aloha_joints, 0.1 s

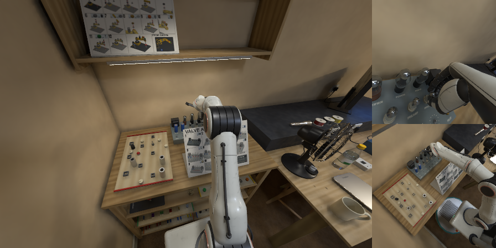R joints 13 35 80 -48 40 54, 793 -235 931, 10 0 -100, 63 -77 7, 9, tips 20 50 176, 34 81 179, 9 80 178, -15 61 79, -32 59 72. Torso joints 465. Base. Camera 24 133 1545, 77 -21 -61, -27 -96 0
[0.235, 0.617, 1.397, -0.845, 0.695, 0.950, 0.07, 0.020, 0.050, 0.176, 0.034, 0.081, 0.179, 0.009, 0.080, 0.178, -0.015, 0.061, 0.079, -0.032, 0.059, 0.072, 0.465, 0.000, 0.000, 0.000]

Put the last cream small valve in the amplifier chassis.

[0.234, 0.624, 1.395, -0.838, 0.697, 0.944, 0.00, 0.024, 0.082, 0.164, 0.030, 0.064, 0.172, 0.008, 0.066, 0.171, -0.015, 0.062, 0.079, -0.031, 0.059, 0.072, 0.464, 0.000, 0.000, 0.000]
